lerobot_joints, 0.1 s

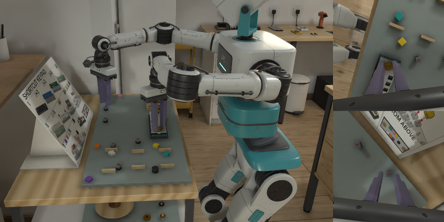R joints 97 24 -101 55 -80 87 -10, 609 -214 56, 0 0 -100, 65 -76 0, 31. L joints 99 22 -96 108 -82 85 -156, 387 43 58, 0 0 -100, 88 48 0, 22. Torso joints 329. Base. Camera 460 1183 653, -8 -90 -42, -100 8 1
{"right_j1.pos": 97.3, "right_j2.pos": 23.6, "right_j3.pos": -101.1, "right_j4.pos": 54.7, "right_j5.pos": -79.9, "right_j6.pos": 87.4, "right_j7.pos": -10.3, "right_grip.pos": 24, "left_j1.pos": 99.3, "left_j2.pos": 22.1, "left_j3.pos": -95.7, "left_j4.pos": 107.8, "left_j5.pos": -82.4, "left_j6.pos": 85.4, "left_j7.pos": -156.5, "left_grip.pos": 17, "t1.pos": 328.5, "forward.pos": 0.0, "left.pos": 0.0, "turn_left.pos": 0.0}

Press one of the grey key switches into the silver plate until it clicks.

{"right_j1.pos": 97.2, "right_j2.pos": 23.6, "right_j3.pos": -101.1, "right_j4.pos": 54.7, "right_j5.pos": -79.9, "right_j6.pos": 87.4, "right_j7.pos": -10.3, "right_grip.pos": 24, "left_j1.pos": 99.3, "left_j2.pos": 22.1, "left_j3.pos": -95.7, "left_j4.pos": 107.8, "left_j5.pos": -82.4, "left_j6.pos": 85.4, "left_j7.pos": -156.0, "left_grip.pos": 29, "t1.pos": 328.5, "forward.pos": 0.0, "left.pos": 0.0, "turn_left.pos": 0.0}
